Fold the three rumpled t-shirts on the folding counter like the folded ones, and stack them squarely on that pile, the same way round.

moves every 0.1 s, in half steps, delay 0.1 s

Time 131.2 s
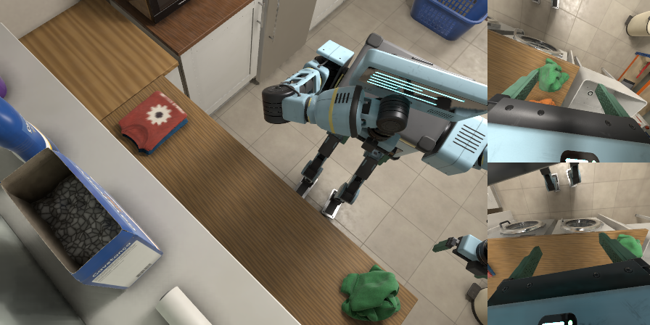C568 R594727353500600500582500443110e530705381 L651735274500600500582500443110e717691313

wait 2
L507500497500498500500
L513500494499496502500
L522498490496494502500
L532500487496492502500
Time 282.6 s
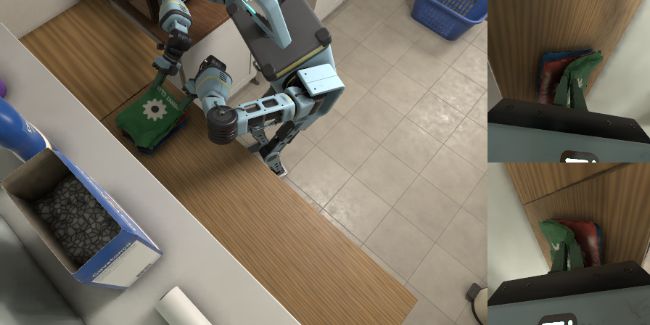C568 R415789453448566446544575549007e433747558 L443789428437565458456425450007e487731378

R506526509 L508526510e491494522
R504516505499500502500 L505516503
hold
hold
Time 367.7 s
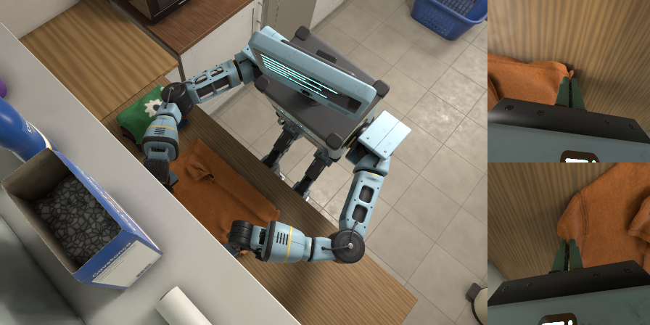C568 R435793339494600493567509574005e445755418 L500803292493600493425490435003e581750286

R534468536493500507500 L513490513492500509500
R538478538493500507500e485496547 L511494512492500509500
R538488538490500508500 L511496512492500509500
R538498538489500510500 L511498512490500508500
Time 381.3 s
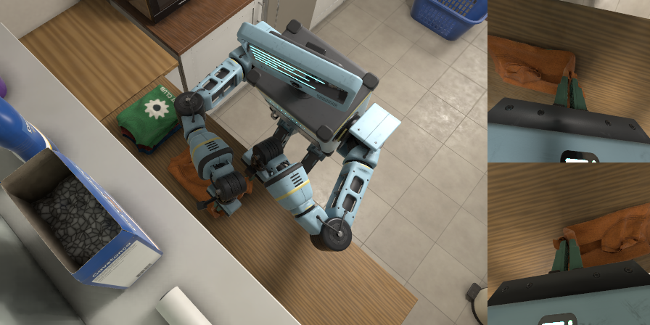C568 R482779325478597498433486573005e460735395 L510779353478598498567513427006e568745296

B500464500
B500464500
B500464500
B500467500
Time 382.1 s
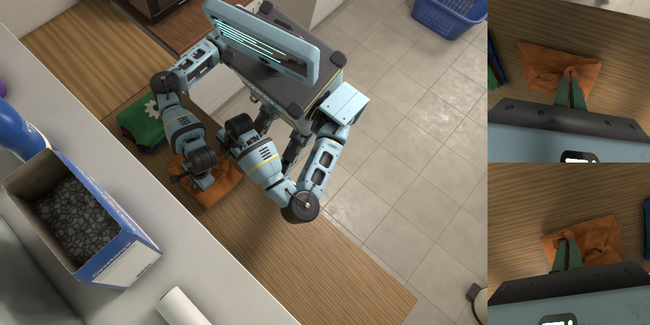C568 R461779345478598498433486573005e439735415 L489779373478598498567513427006e547745315

B500487500
B500493500
hold
hold
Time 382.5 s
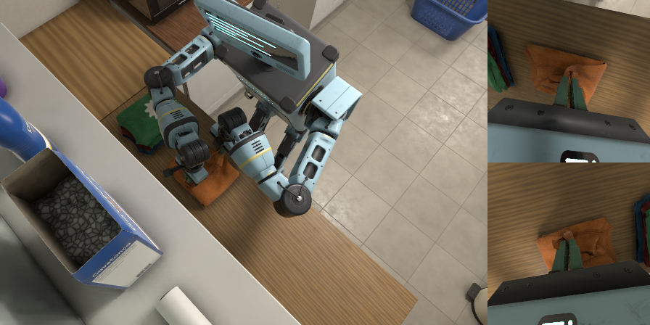C568 R456779350478598498433487573005e434735419 L484779377478598498567513427006e542745320

hold
hold
L499500502
R494504506496500495500 L493504507497500498500
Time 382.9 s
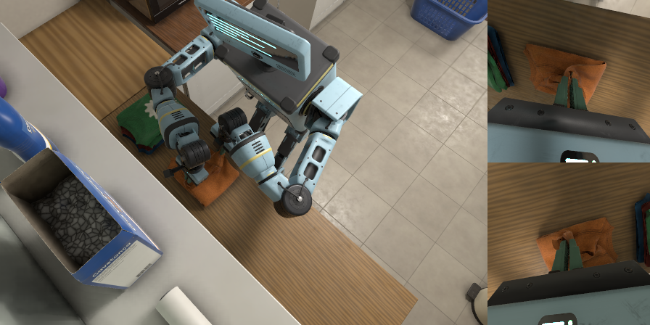C568 R457779349478597498433486573005e434735419 L484779377478598498567513427006e542745320

R488510511493500493500 L487510513493500493500
R482518522489500488500 L480518521487500487500e453476527
R479522527483500485500 L475524525483500485500e445458536
R477526526483500482500 L474526526483502485500e441452541
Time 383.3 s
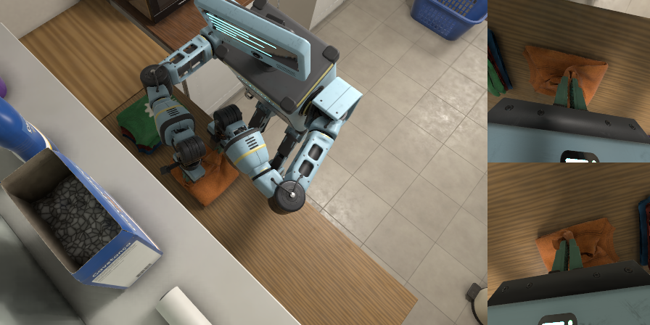C568 R454781351483598493433494574005e429738423 L482781379483598493568506426006e536743323

R478530524484500483500 L475528525483502485500e444458545
R480530521484500483500 L477528521484500483500
R481526519482500484500 L480528521482500484500e448474553
R480538521484500483500 L483536520483500482500e451476552
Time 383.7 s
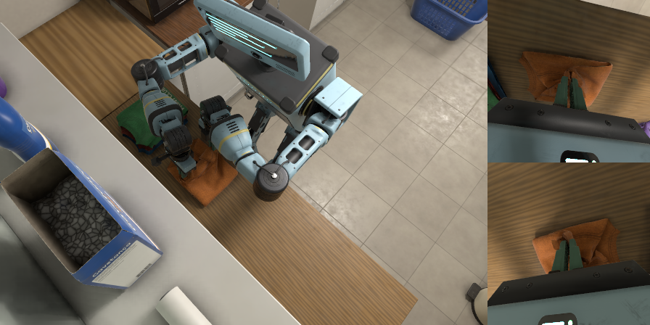C568 R450786357495598481433511574005e419745436 L476786384495598481567489426006e524735332

R481534519484500483500 L481532516483500485500
R482540517484500483500 L483538516484500483500e457492554
R483534513483500485500 L484534514485500486500e462482557
R488532511487500487500 L488530511489500488500
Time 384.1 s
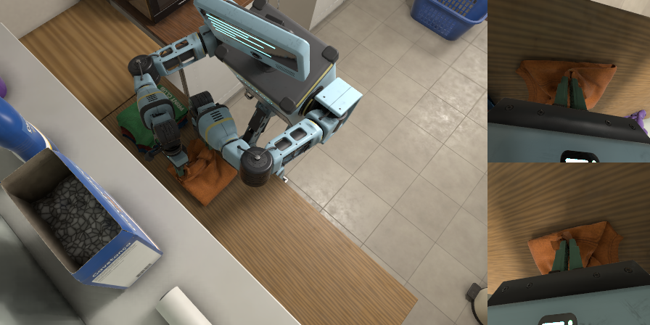C568 R445794361507595469436528571005e412755448 L472794388508595469564471429006e513731344

R493524507490500489500 L492524509492500490500
R498514503494500494500 L496514502
hold
R500500500 L500500500499500502500
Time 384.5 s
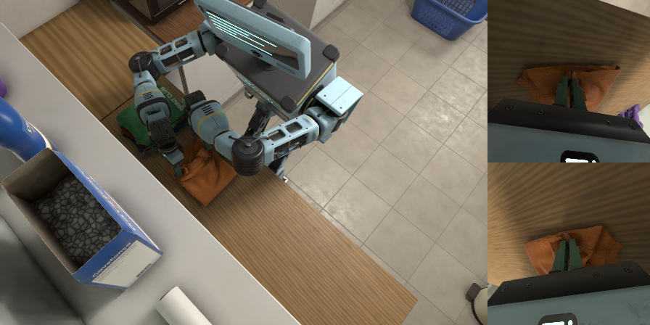C568 R443799362515591462438538569005e411760455 L470800390515591462562462431006e508732351

R500500500500500500495
hold
hold
hold
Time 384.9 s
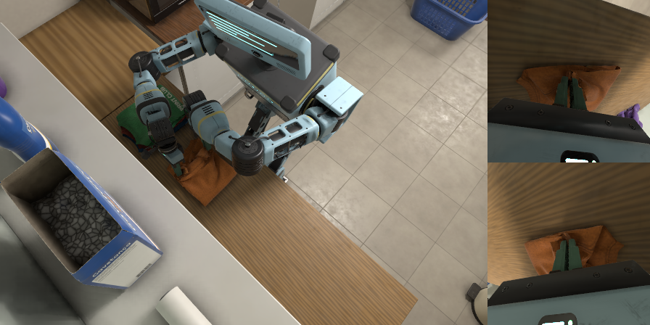C568 R443799362515591462438539569003e411760456 L470800390514591462562462431006e508732351

R500500500
R497500501 L497500501
hold
L499500502
hold
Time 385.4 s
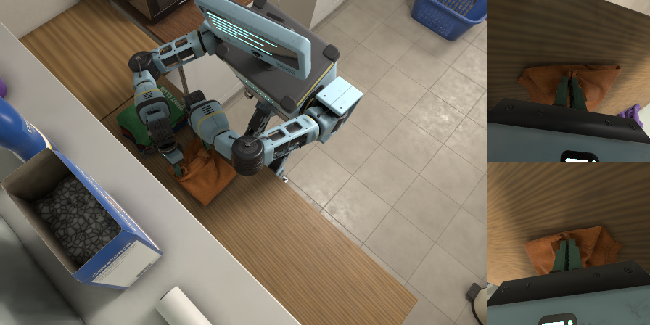C568 R443799362515591462438538569003e411760456 L470800390514591462562462431006e508732351

hold
R497502505 L495502504
R493504507 L492502509
R489504510 L491504511
R489502510500500500514 L492502509500500500509
